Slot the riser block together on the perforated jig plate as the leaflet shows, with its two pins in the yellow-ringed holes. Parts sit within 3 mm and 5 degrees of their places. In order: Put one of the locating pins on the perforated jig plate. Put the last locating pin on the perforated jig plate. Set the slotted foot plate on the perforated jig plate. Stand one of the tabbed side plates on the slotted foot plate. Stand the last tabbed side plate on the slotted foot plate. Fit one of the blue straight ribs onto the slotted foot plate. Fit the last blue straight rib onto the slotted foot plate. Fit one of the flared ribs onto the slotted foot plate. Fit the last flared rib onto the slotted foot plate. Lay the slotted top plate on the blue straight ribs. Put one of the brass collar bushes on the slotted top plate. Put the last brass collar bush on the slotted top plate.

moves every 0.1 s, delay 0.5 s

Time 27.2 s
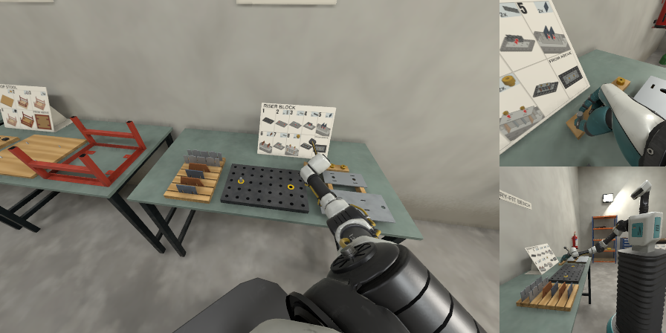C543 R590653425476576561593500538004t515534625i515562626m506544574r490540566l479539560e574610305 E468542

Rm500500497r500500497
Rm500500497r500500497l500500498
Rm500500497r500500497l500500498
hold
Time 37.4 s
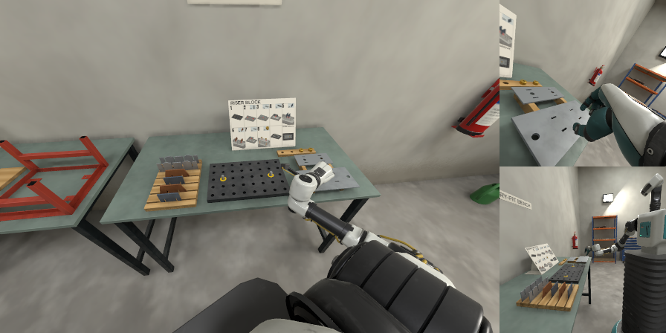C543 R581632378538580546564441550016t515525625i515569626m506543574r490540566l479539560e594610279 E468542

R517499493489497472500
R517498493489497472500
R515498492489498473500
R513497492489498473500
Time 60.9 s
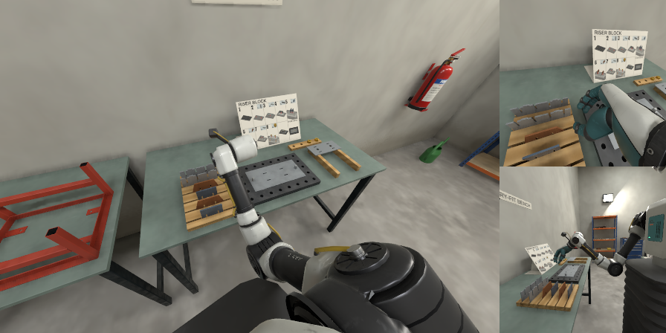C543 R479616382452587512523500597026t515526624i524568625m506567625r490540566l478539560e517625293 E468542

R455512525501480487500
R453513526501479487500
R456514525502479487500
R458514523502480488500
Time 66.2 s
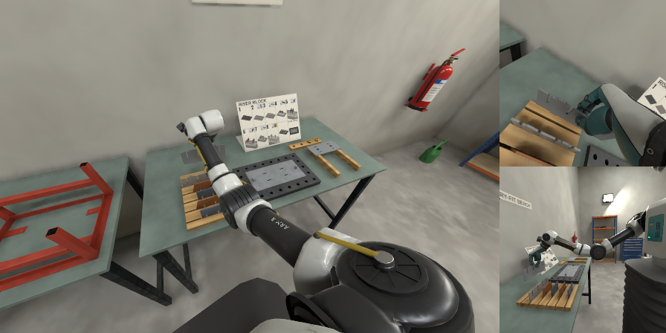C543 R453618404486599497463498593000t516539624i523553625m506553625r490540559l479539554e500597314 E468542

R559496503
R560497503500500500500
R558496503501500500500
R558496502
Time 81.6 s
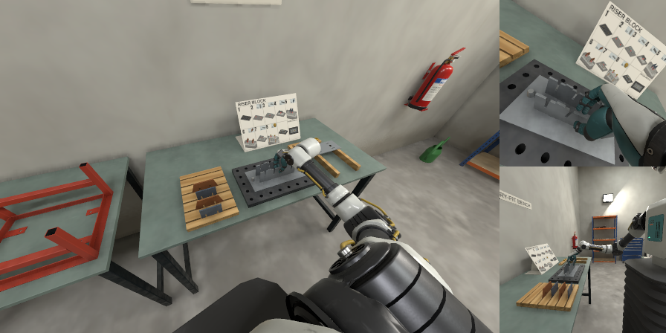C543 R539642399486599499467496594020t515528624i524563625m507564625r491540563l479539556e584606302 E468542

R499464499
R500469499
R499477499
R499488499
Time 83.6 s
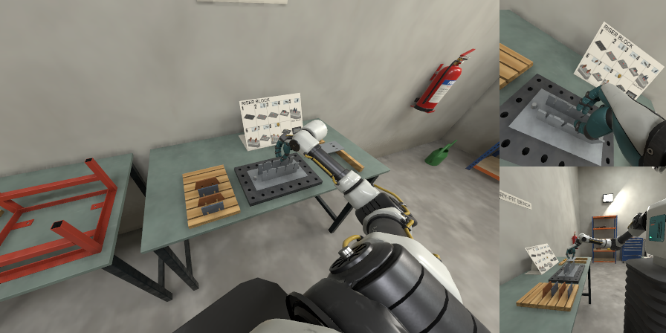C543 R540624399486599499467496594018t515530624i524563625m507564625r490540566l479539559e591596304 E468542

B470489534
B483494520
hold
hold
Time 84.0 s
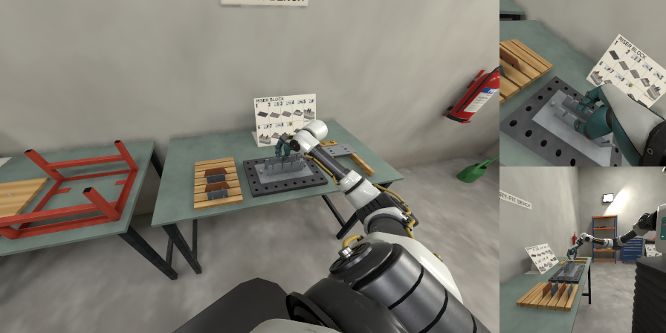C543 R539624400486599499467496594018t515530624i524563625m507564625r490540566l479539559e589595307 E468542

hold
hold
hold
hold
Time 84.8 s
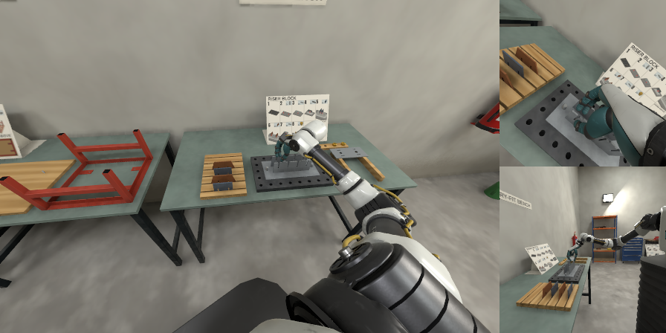C543 R540624399486599499467496594018t515530624i524563625m507564625r490540566l479539559e590596306 E468542

R472500490499503501500
R454502485499504501500m500503500
R443503482499505501500
R435504479499505501500
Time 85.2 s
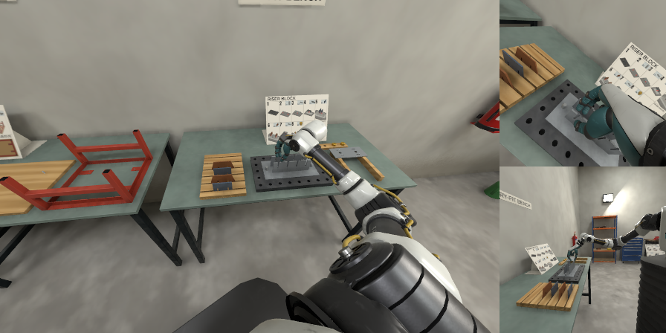C543 R539624399486599499467496594018t515530624i524563625m507564625r490540566l479539559e589596306 E468542

R433504478498506501500
R434503479498506501500
R433503479498506502500
R434505478499506502500
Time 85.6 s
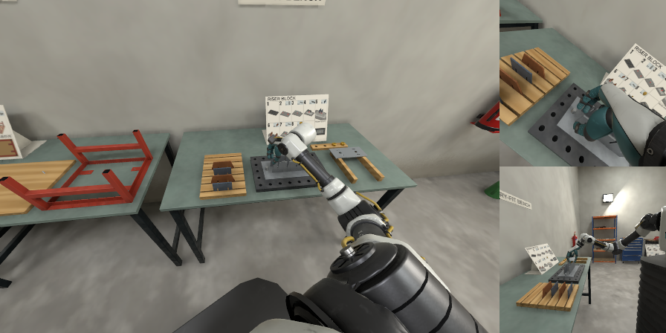C543 R527625395484599499471497596026t515526624i524567625m506568625r490540566l479539559e580604306 E468542

R436507478499506501500
R446515481499505501500
R458523486499504501500
R475528491
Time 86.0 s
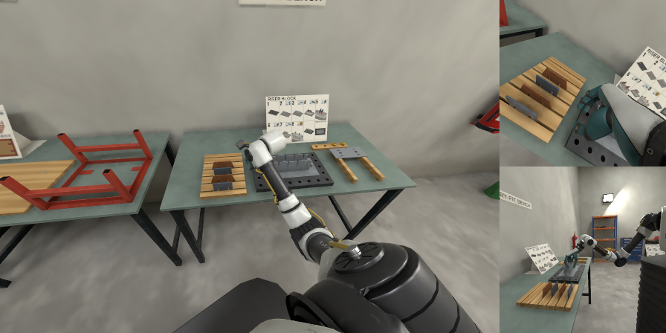C543 R501627387482598498479498598026t515526624i524567625m507568625r490540566l479539559e548621303 E468542

R489524495
R498514498
hold
hold
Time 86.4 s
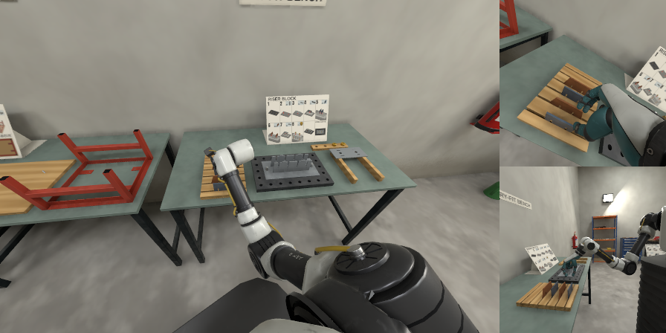C543 R478632380480598497487500599026t515526624i524567625m507568625r490540566l479539559e518624294 E468542

R499498498
hold
hold
hold
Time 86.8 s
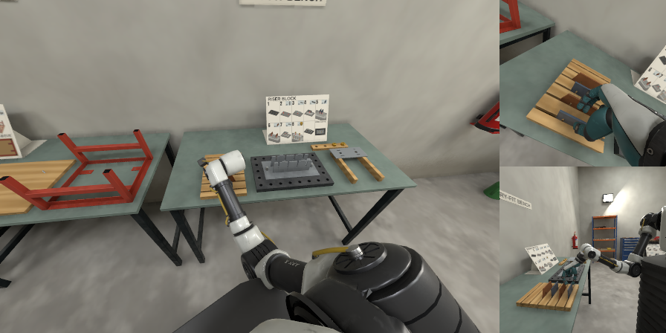C543 R473640378479598497488500599026t515526624i524567625m507568625r490540566l479539559e513626288 E468542

hold
R501498499
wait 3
R499505498t500505500i500495500m500495500
R499512498
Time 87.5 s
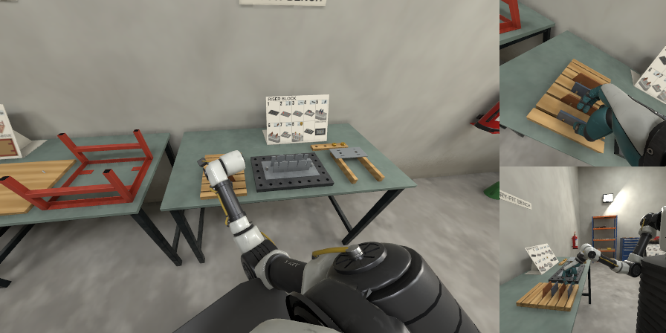C543 R473640378479598497488500599026t515526624i524567625m507568625r490540566l479539559e513626287 E468542

R499515498t500505500i500495500m500495500
R500512498t500504500i500495500m500495500
R500507498501501500500t500504500i500495500m500495500
Rt500504500i500495500m500495500
Rt500504500i500495500m500495500
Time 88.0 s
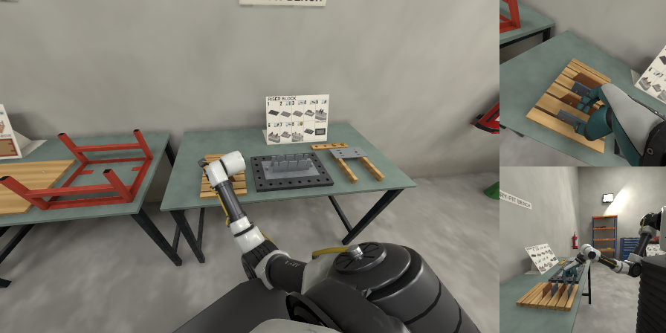C543 R473642378479598497488500599021t515529624i524565625m507565625r490540566l479539559e513626287 E468542

Rt500504500i500494500m500495500
Rt500504500i500494500m500495500
Rt500501499i499499499m500499499
Rt501509497i498496498m499497498r500500499l500500499
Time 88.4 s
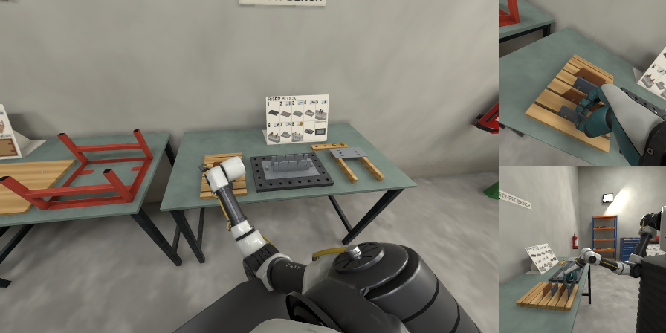C543 R473646378479598498489500599009t515534624i524558626m507559625r490540566l479539559e514627285 E468542

Rt502517494i498494497m499494497r500500497l500500497
Rt502520492i498491496m499492496l501500497
Rr500500497
Ri498490496m499491495r500500497l501501498
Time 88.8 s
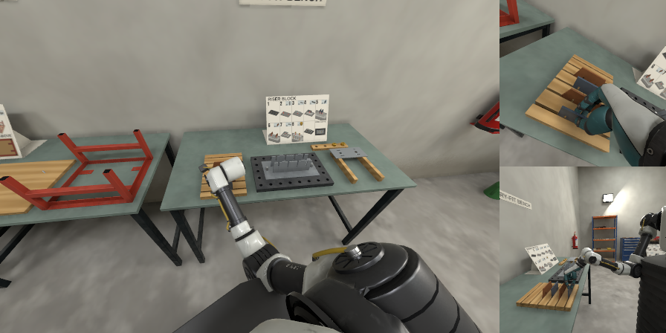C543 R473646378479598498489499599002t515536625i524553626m507554626r490540566l479539559e514627285 E468542

Rt502518493l500501498
Rr500500497l500500498
Rt503518493
hold
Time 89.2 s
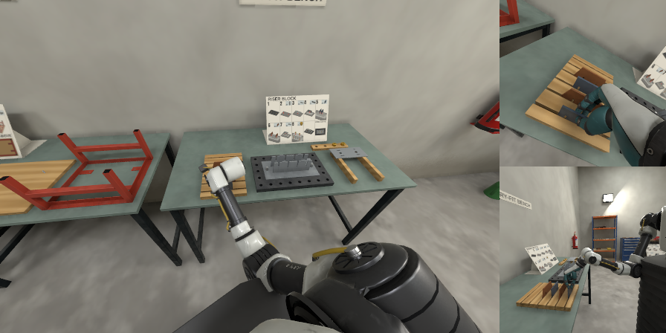C543 R473647378479598498489500599000t515539624i524553625m506554625r490540563l479539557e514627285 E468542

hold
hold
hold
hold
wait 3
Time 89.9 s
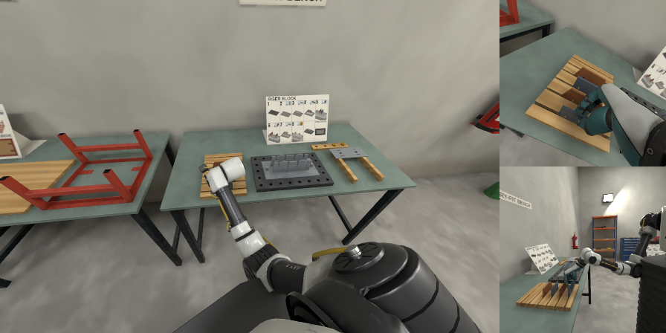C543 R473647378479598498489500599000t515539624i524553625m505554625r491540559l479540554e514627285 E468542

hold
R500488499
R499477499
R499460500
R500450499
R506440501500502500500
R514441504500506500500
R531457511500515499500
R546475517500523499500
R556491521500527499500
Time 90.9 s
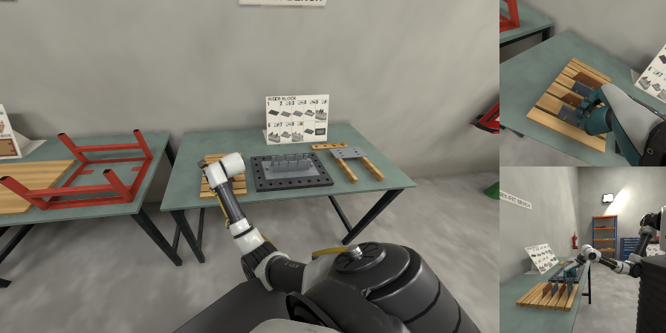C543 R473639378479598498489500599000t515539624i524553625m505554625r491540559l479540554e512626287 E468542

R557495522501528499500
R557498521501528499500
R556497521501528499500
R555497521501528499500
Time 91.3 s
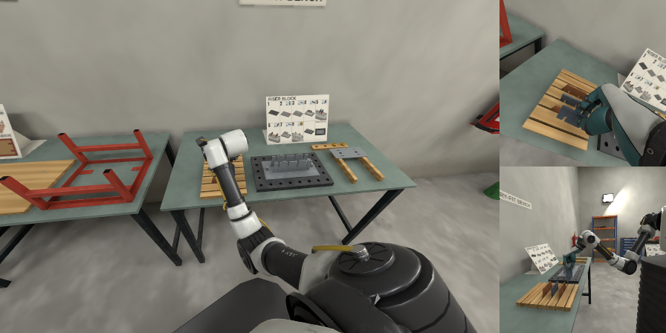C543 R479618380479598501498499600000t515539624i524553625m505554625r491540559l479540554e511620296 E468542

R556497521501529499500
R556498521501529499500
R557497522501529499500
R556497521501528499500
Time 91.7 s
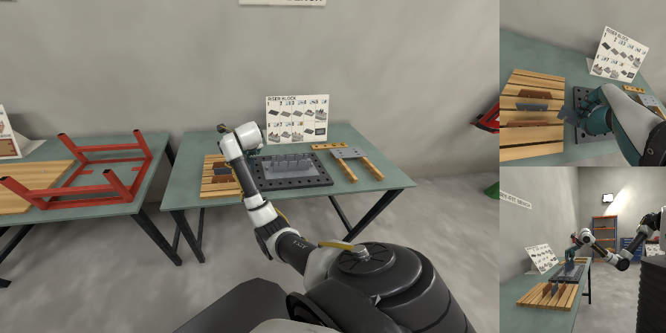C543 R501617390482598508536499593000t515539624i524553625m505554625r491540559l479540554e523620304 E468542

R555497521501528499500
R554497521501527499500
R552496520501526499500
R547498517501523499500
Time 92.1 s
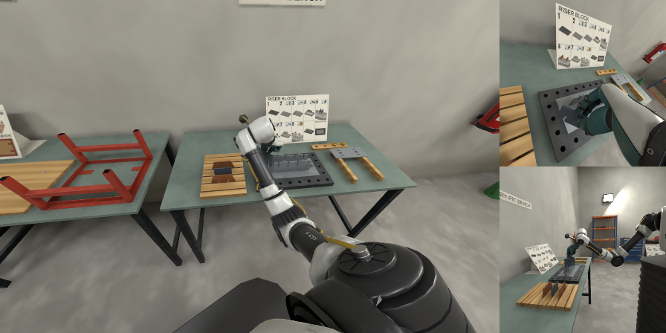C543 R524617399487598515570498572000t515539624i524553625m505554625r491540559l479540554e535616311 E468542

R538501514500519499500
R524508509500513499500
R513512504501508499500
R504510500
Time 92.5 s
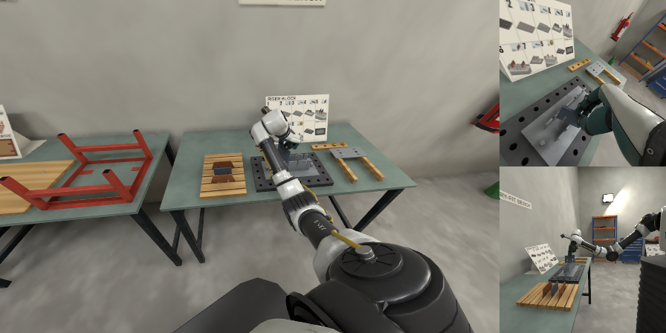C543 R547617409494598520592497540000t515539624i524553625m505554625r491540559l479540554e542607319 E468542

hold
hold
hold
hold
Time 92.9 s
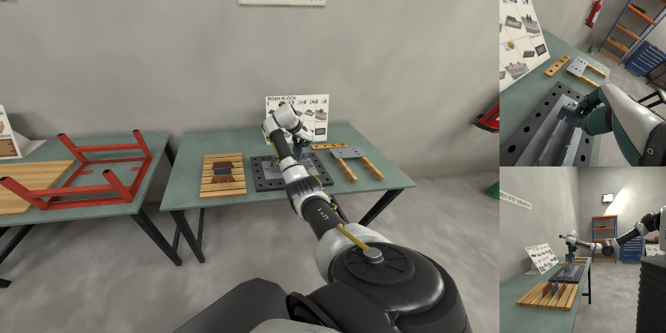C543 R563618415501598520599496514000t515539624i524553625m505554625r491540559l479540554e543598325 E468542

hold
R499497498
hold
hold
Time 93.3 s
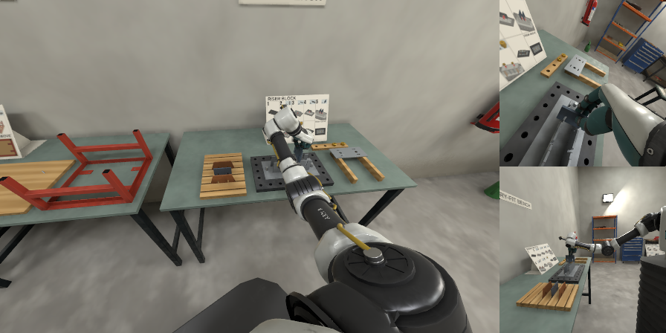C543 R565622416502598521599496511000t515539624i524553625m505554625r491540559l479540554e544599325 E468542

hold
R500498498
R500501498500499500500
R501503498500498500500
R501503498
R500502498
R499502498
R499503498
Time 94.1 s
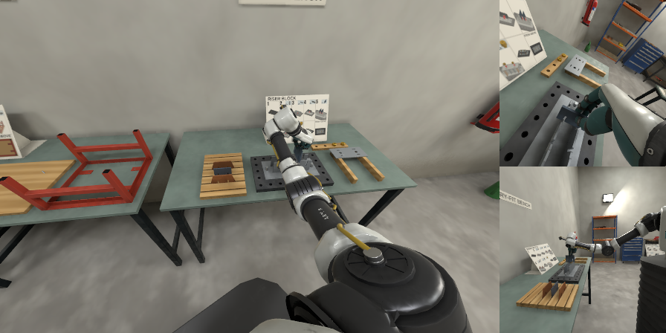C543 R564622416502598521599496511000t515539624i524553625m505554625r491540559l479540554e543599325 E468542

R500503499
R500504498
R500503498
R500503498
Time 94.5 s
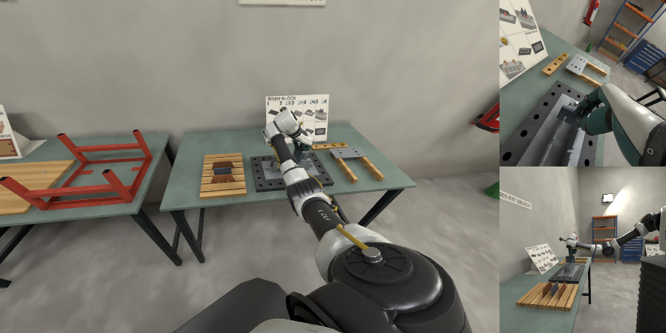C543 R565624416501598521599496513000t515539624i524553625m505554625r491540559l479540554e544600324 E468542

R500502499
R499503498
R499503498
R500503498
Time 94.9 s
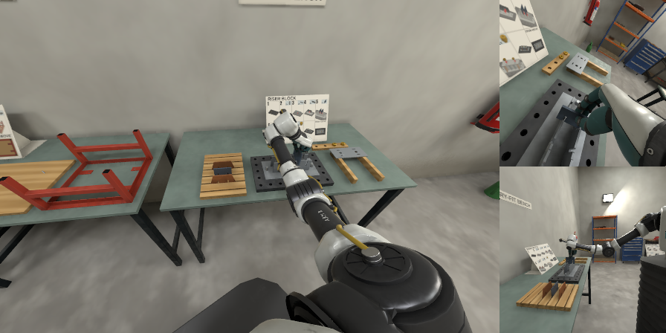C543 R565627416501598521599496513000t515539624i524553625m505554625r491540559l479540554e544600324 E468542

R500502498
R500503498
R500503498
R500503498
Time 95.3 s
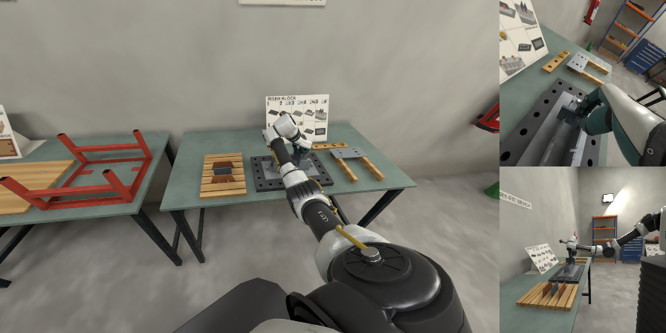C543 R565629416501598521599496513000t515539624i524553625m505554625r491540559l479540554e544601323 E468542

R499503498
R500503498
R500503499
R500503498
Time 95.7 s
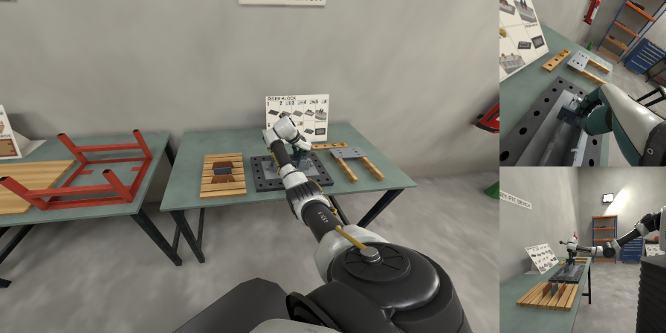C543 R565631416501598521599496513000t515539624i524553625m505554625r491540559l479540554e544602323 E468542

R499503498
R500503498
R500503498
R500503498
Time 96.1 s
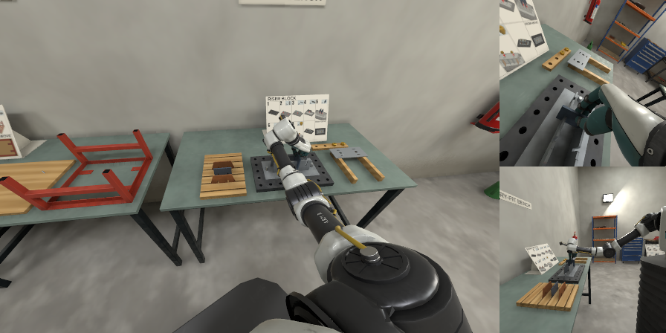C543 R565634416501598521599496513000t515539624i524553625m505554625r491540559l479540554e544602322 E468542

R500503498
R500503498
R500503498
R500503499
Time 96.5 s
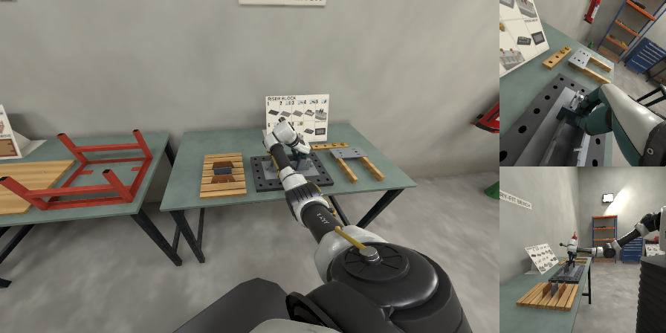C543 R565636416501598521599496513000t515539624i524553625m505553625r491540559l479540554e544603322 E468542

R500503499
R500502498
R500500498
hold
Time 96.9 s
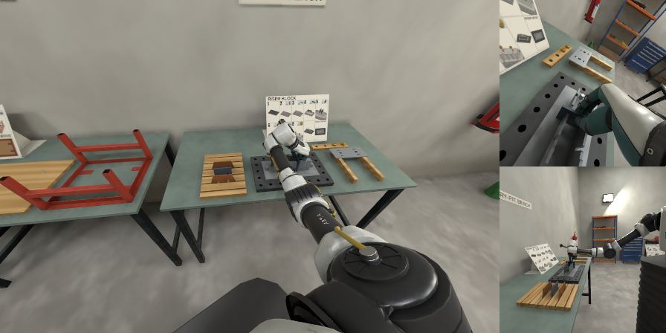C543 R565638416501598521599496513000t515539624i524553625m505553625r491540559l479540554e544603322 E468542

hold
R500498498t503515495i498492497m500493497
Rt501506498i499497499m500497499
Rt500499500i500501500m500501500
